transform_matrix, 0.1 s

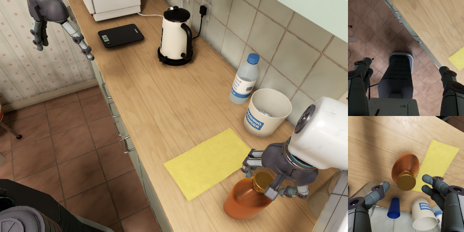R 338 -658 229, 11 0 -99, 35 93 4, 62, tips 0 -41 145, 12 39 146, -12 39 146. L 485 -75 334, 0 0 -100, 0 -100 0, 126, tips 0 75 145, 12 -74 147, -12 -74 147. Camera 88 -501 700, 59 16 -79, 31 -95 3
right matrix: -0.929 0.353 0.111 0.338 0.356 0.935 0.002 -0.658 -0.103 0.041 -0.994 0.229; gripper: 0.062; thumb: 0.000 -0.041 0.145; index: 0.012 0.039 0.146; middle: -0.012 0.039 0.146
left matrix: 1.000 0.001 -0.002 0.485 0.001 -1.000 0.002 -0.075 -0.002 -0.002 -1.000 0.334; gripper: 0.126; thumb: 0.000 0.075 0.145; index: 0.012 -0.074 0.147; middle: -0.012 -0.074 0.147

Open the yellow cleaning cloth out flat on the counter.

right matrix: -0.929 0.354 0.111 0.338 0.356 0.934 0.001 -0.658 -0.103 0.040 -0.994 0.229; thumb: 0.000 -0.040 0.145
left matrix: 1.000 0.001 -0.001 0.485 0.001 -1.000 0.001 -0.075 -0.001 -0.001 -1.000 0.334
